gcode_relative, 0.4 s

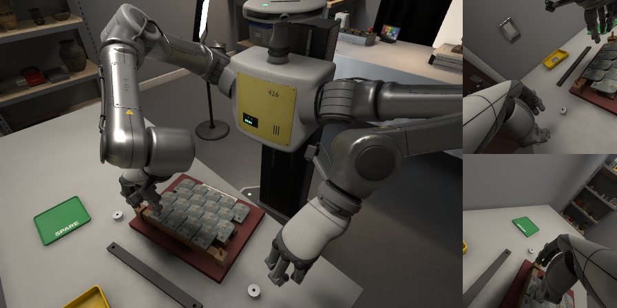R 600 -9 107, 0 -1 -100, 10 -99 1, 46, tips 14 21 134, 25 83 136, 7 83 135, -11 44 70. L 526 329 128, -1 0 -100, -97 23 1, 35, tips 14 -25 134, 25 -76 135, 7 -77 135, -11 -43 71. Base. Camera 772 408 589, -58 -50 -64, -63 78 -4

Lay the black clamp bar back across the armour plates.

T1 G91 G1 X15.5 Y-4.8 Z-2.2 A-0.2 B0.0 C15.9 S41.4
T1 M100 (thumb) 0.4 2.5 0.1
T1 M100 (index) 0.0 -1.4 0.0
T1 M100 (middle) 0.0 -1.3 0.0
T1 M100 (ring) -1.0 0.0 -0.8
T2 G91 G1 X0.0 Y0.0 Z0.0 A0.0 B0.0 C0.0 S36.0
